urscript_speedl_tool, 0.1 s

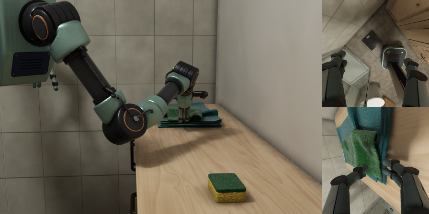R 82 286 1400, 1 70 72, 5 72 -70, 30, tips 0 -24 145, 12 23 147, -12 23 146. L -509 217 1659, 0 100 0, 76 0 -65, 126, tips 0 75 145, 12 -74 147, -12 -74 147. Camera 348, 0 19 98, 100 0 0

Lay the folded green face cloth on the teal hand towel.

speedl(in_tool([0.000, 0.000, 0.000, 0.00, 0.00, 0.00]), a=5) # right
rq_move(194) # right
set_thumb([0.000, 0.000, 0.000]) # right
set_index([0.000, 0.000, 0.000]) # right
set_middle([0.000, 0.000, 0.000]) # right
speedl(in_tool([0.000, 0.000, 0.000, 0.00, 0.00, 0.00]), a=5) # left
rq_move(0) # left
set_thumb([0.000, 0.000, 0.000]) # left
set_index([0.000, 0.000, 0.000]) # left
set_middle([0.000, 0.000, 0.000]) # left
